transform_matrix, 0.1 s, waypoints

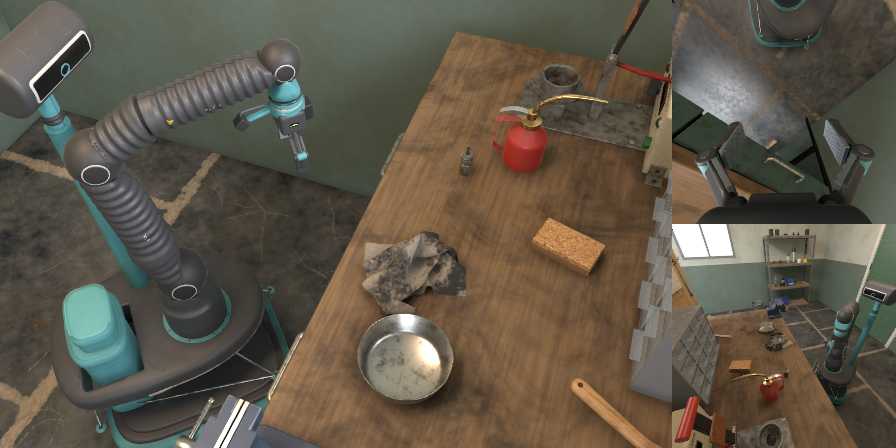R 366 -26 837, 0 0 -100, 0 100 0, 96. Camera 135 -962 1804, 19 59 -78, 93 -37 -5
matrix: -1.000 -0.001 0.002 0.366 -0.001 1.000 -0.002 -0.026 -0.002 -0.002 -1.000 0.837; gripper: 0.096

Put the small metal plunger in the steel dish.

stay
